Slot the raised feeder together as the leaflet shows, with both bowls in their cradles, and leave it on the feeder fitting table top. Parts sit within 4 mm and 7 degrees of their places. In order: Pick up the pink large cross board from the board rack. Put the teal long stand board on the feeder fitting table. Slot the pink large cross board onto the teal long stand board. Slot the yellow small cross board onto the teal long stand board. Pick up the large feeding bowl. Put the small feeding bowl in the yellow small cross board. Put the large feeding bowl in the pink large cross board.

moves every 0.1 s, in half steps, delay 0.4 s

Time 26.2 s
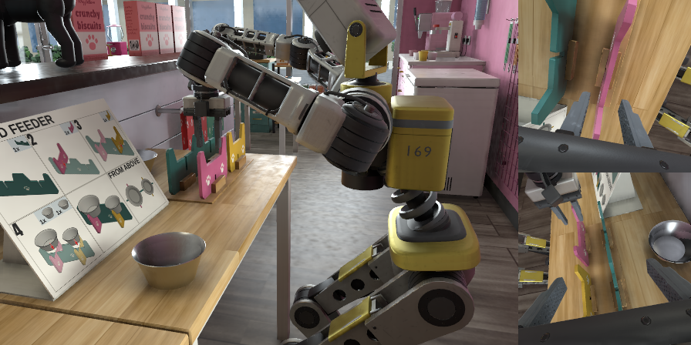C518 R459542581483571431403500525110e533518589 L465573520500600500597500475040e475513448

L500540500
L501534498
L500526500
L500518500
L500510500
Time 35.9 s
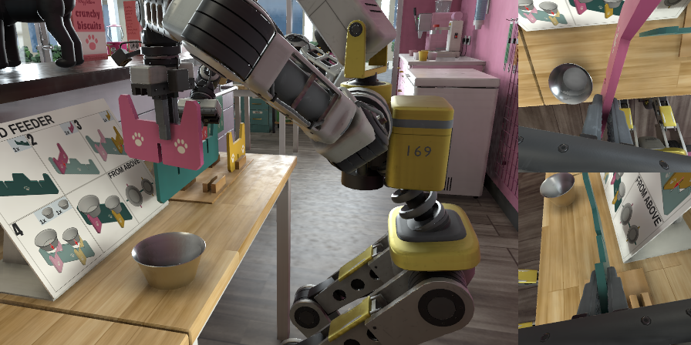C518 R454570510482571432403500526009e525515583 L457548442500600501553499585008e490503378

R542506453501514498500
R528508449501514498500
R514512445500512500500
R505516441500512500500
R500516438500510500500
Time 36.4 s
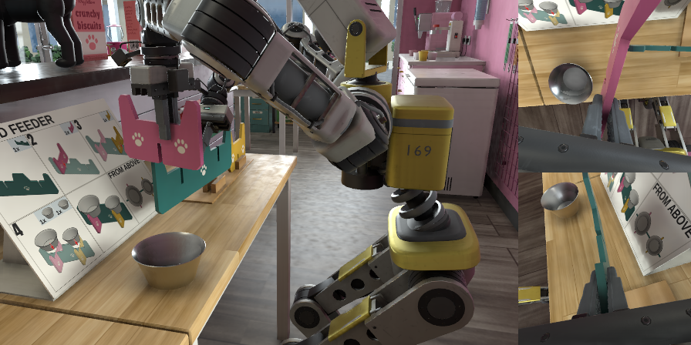C518 R461571496474570434407500536009e526507578 L457548442500600501553499585008e490503378

R496514437500508500500
R493512435500508500500
R493512435500506500500
R494512442500504500500
R491508452
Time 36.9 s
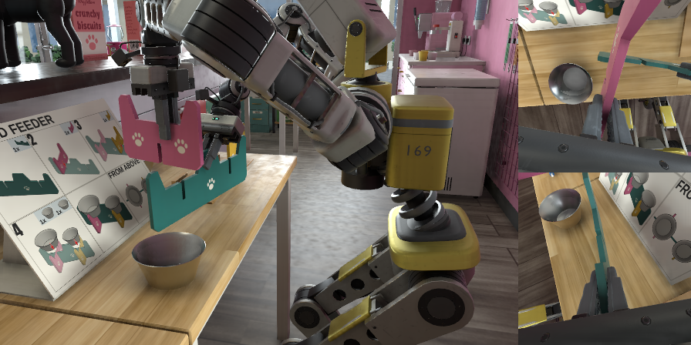C518 R465575480467571438412500547009e520495561 L457548442500600501553499585008e490503378

R494506466500502500500
R495504478
R499500488
hold
hold
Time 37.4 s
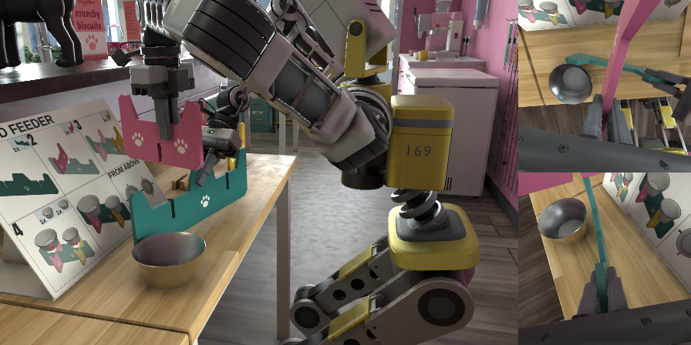C518 R463579464464571440415500552009e514492541 L457548442500600501553499585008e490503378

hold
R499502502 L500506500
R499504502 L501516498
R499506502499500502500 L501526498
R499506502 L500530500
R499508502 L500532500497500501500
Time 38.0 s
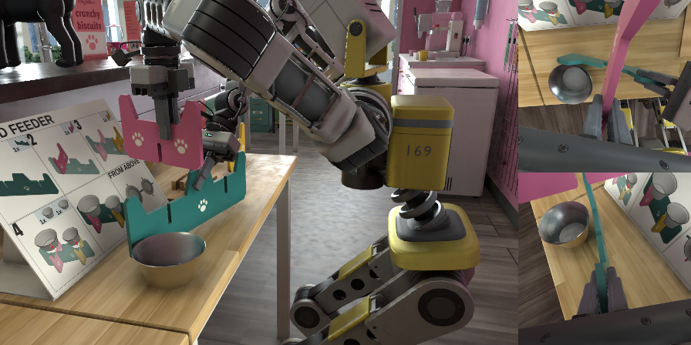C518 R462579461463571440415500553009e513492537 L457548442500600501553499585008e490503378

R499506502502502501500 L500534500
R499504502 L501534498
R500502500500500500500 L501532498e499506497
L502532501
L502530501
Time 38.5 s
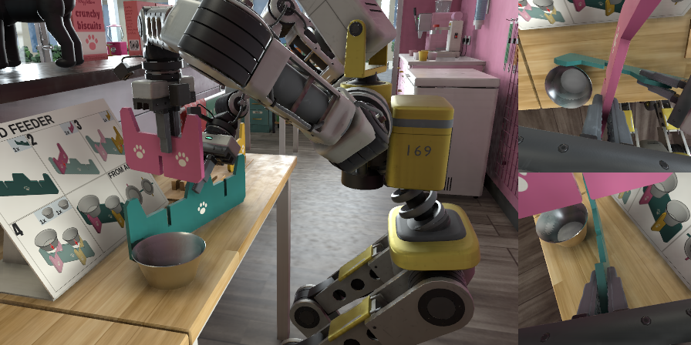C518 R462581461463570440415500553009e512493537 L457555442500600500553500585008e489505377

L501528498
L500526500
L500518500
L501512498
L501506498
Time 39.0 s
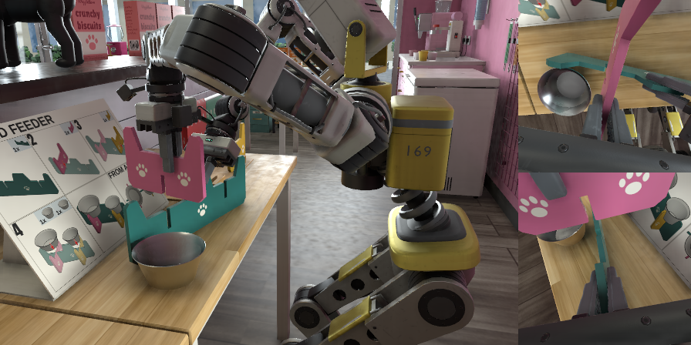C518 R462582461462571440415500553009e512493536 L457564442500600499553501585008e488508377

hold
hold
L497502501498498499500
L497506503
L497508503
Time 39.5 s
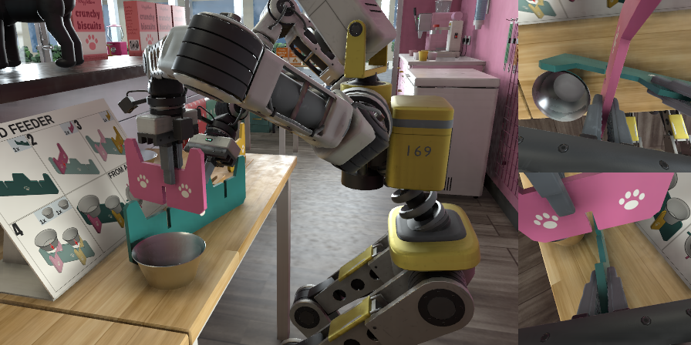C518 R462582461462571440415500553009e512493536 L457569441500600499553501585008e487509376

L497506501
hold
hold
hold
L502502501
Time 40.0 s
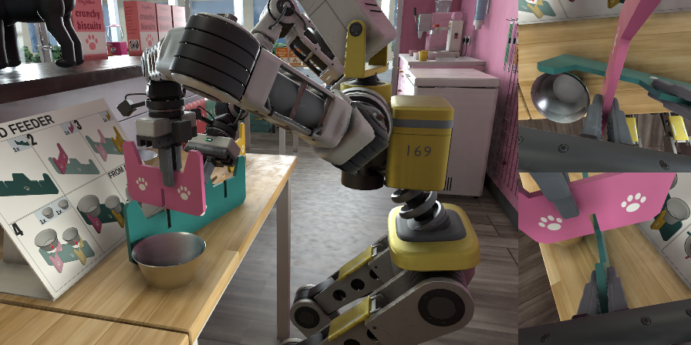C518 R462582461462571440415500553009e512493536 L457571442500600499552501585008e486510377

L502506501
L502510501
L499510502
L499512502
L500516500
L500518500
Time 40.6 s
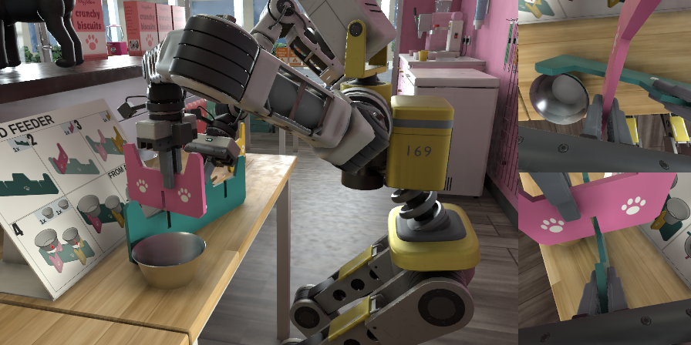C518 R462582461462571440415500553009e512493536 L457572442500600499552501585008e486510377

L500518500
L502518501
L503516499
L500514500501500498500
L500510500
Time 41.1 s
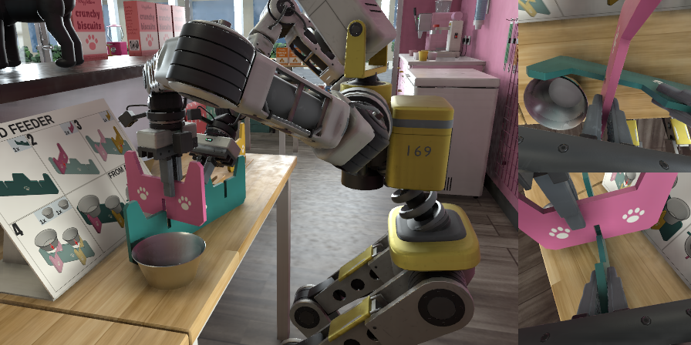C518 R462582461462571440415500553009e512493536 L456576442500600499552501585008e485511377

L500506500
hold
hold
hold
L500502500
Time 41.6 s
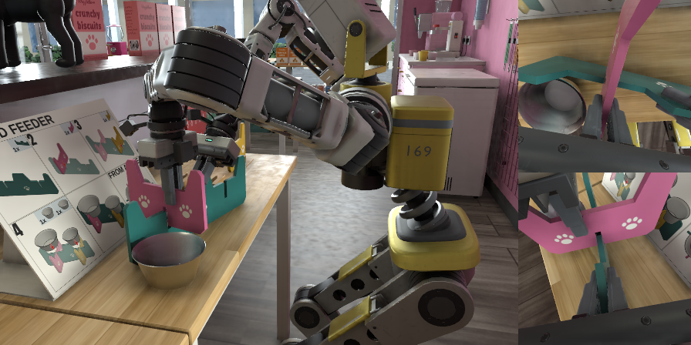C518 R462582461462571440415500553009e512493536 L457580442501600499552500585008e484513377

L498506499
L500508500
L500508500
L500508500
L500510500
L500512500
L502514501
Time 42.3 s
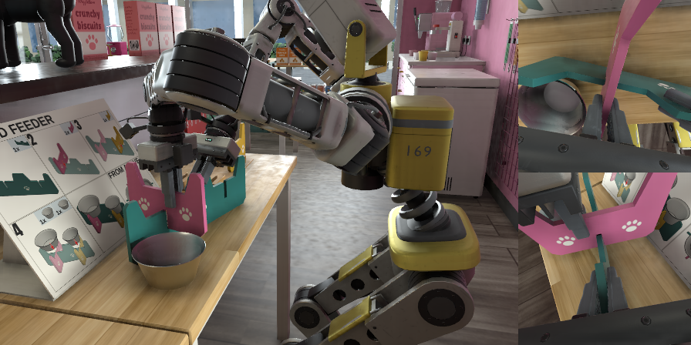C518 R462582461462571440415500553009e512493536 L457581442501600499552500585008e484514377

L502516501
L501514498e495516497
L501508498
hold
hold
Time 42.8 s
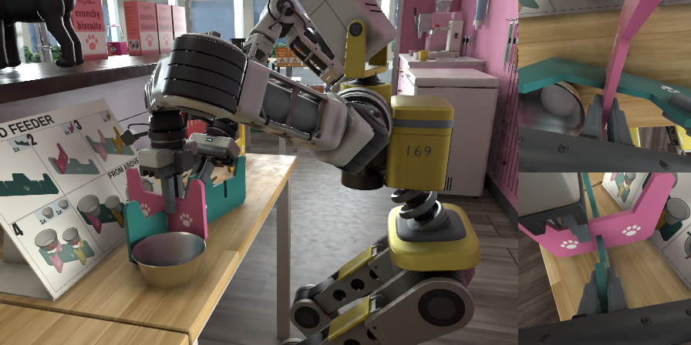C518 R462582461462571440415500553009e512493536 L457585442501600499552501585008e483515377

L499504502
L499510502
L501512503
L502512501
R500498500 L500512500
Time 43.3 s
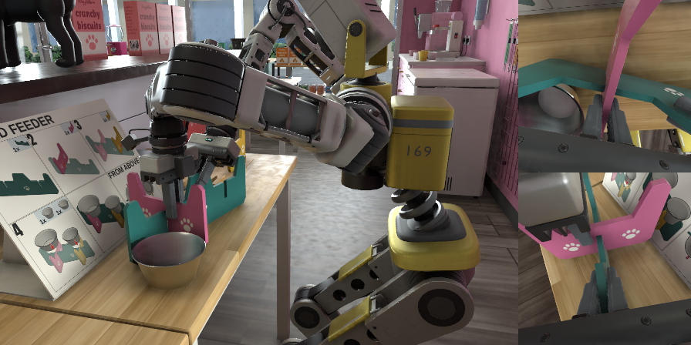C518 R462582461462571440415500553009e512493536 L457587442501600499552500585008e482517377

L500510500
L500506500
L500508500
L500508500
L500506500
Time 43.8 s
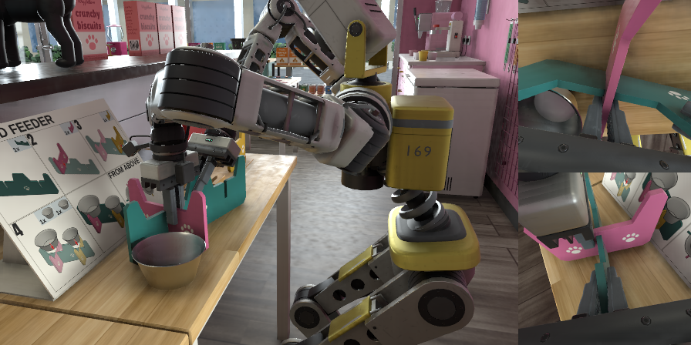C518 R462582461462571440415500553009e512493536 L457590442501600499553500585008e481518377

hold
hold
L500500500
L501496498
L500494500
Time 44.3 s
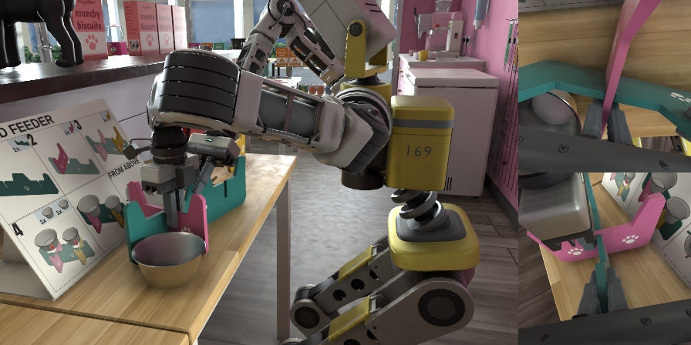C518 R462582461462571440415500553009e512493536 L457591442500600499552500585008e481518377

L500494500
hold
hold
hold
L499500502
R500502500502500501531 L499502502
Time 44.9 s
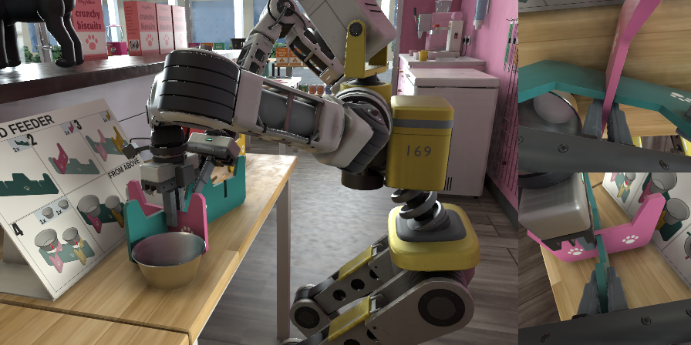C518 R462582461462570440415500553009e512493537 L457591442501600499552501585008e481518377

L500502500
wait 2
R501498503
R509484509
R519470520
R528456535
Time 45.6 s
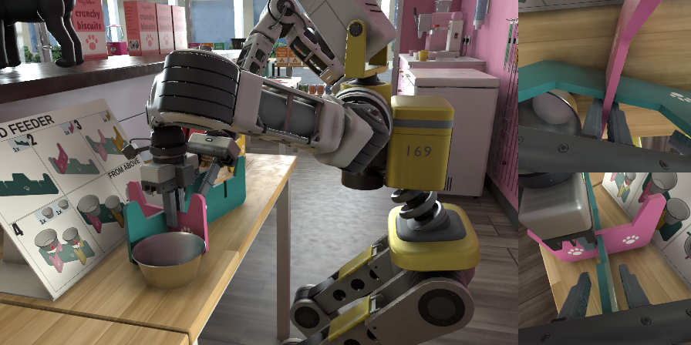C518 R462582461462571440415499553040e512493536 L457591442501600499552500585008e481518377

R531446547
R524450557501500498500
R514460566503498497500
R508464574509496495500
R506466578512494492500
